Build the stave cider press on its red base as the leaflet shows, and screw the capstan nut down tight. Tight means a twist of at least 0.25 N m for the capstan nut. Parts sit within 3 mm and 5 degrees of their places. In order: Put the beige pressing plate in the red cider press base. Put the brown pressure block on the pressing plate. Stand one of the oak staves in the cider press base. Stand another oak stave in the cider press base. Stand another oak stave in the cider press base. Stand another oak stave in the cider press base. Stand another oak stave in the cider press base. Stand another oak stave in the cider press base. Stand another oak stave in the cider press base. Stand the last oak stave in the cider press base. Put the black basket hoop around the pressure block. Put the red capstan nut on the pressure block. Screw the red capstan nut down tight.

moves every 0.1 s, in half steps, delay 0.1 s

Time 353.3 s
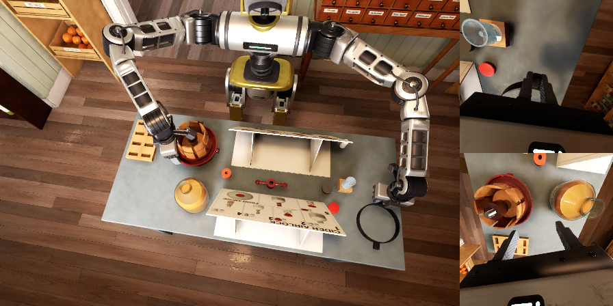C567 R435713340501600500519500402076e402646403 L618748301501600500596499473015e620670369

L502418499
L500418500
L498420501
L497420503
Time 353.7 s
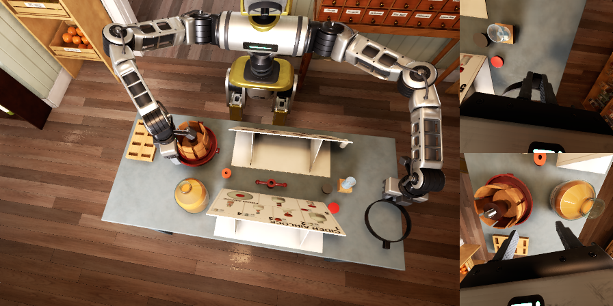C567 R435713340501600500519500402076e402646403 L618731301500600500596500473015e621663372

L498418501
L500418500
L496420501
L490422503
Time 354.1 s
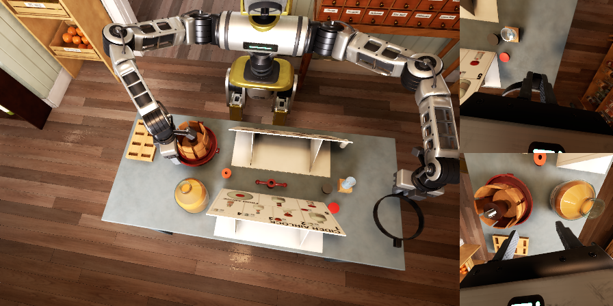C567 R435713340501600500519500402076e402646403 L618713301500600500596500473015e621657373

L479426509498504501500
L466434515498508501500
L449452523500514500500
L436470529500518500500e507484515
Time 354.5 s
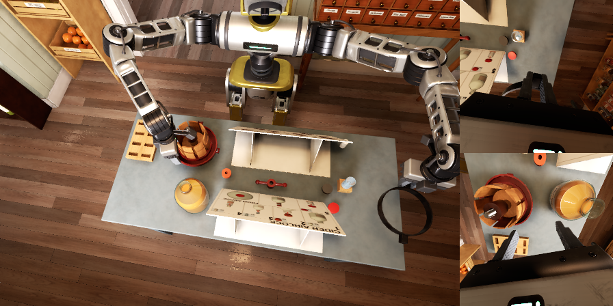C567 R435713340501600500519500402076e402646403 L614698303500600500595500470015e621652375

L430486534498520501500e510486515
L427494534498520501500
L428498532498518501500
L429498530498518501500
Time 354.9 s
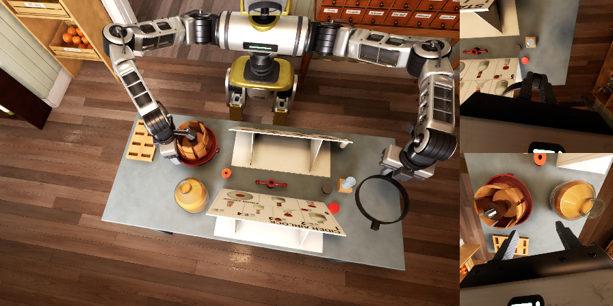C567 R435713340501600500519500402076e402646403 L599694310501600500590499457015e622649378

L429496530498518501500
L427494531500518500500
L430496531500518503500
L436498529500518503500e488486494
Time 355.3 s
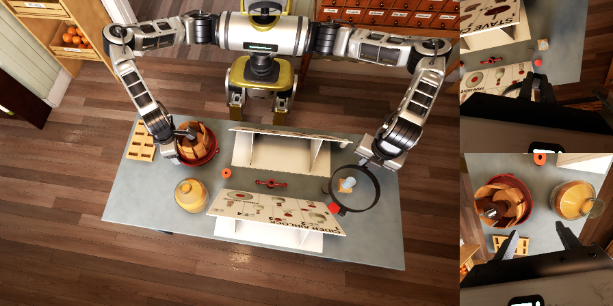C567 R435713340501600500519500402076e402646403 L583693317501600500583499445015e622648377

L445498524498514501500
L455496521498510501500
L470498514498508501500
L481500508
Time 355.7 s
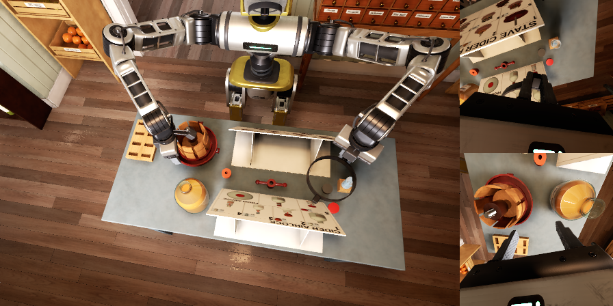C567 R435713340501600501519500402076e402646403 L571693323501600500577499436015e619645376

L490500503500502503500
L496498501
hold
hold
